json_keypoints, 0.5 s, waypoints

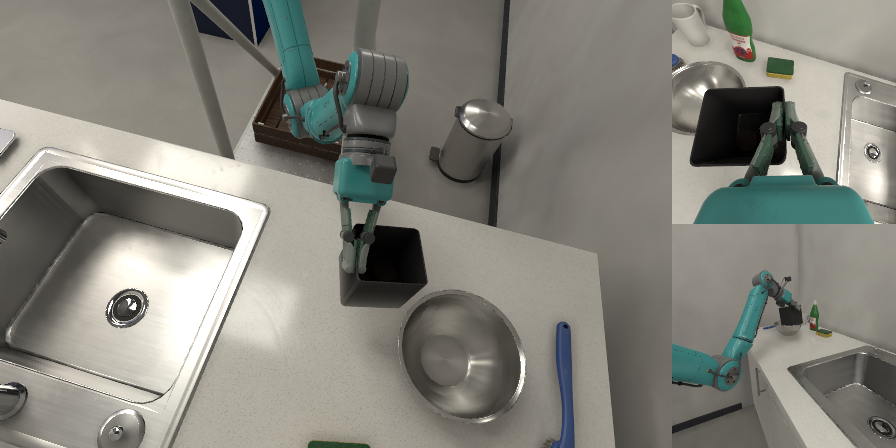R 976 385 1123, 81 15 -56, 28 -95 15, 2. Camera 1176 385 1575, -48 -8 -87, -26 96 6
{"arm": {"points": [878.4, 366.9, 1190.9, 972.9, 395.2, 1121.7, 979.1, 374.4, 1125.1]}}

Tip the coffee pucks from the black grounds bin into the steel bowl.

{"arm": {"points": [916.1, 387.0, 1193.8, 1012.3, 421.2, 1130.0, 1020.8, 404.6, 1137.0]}}
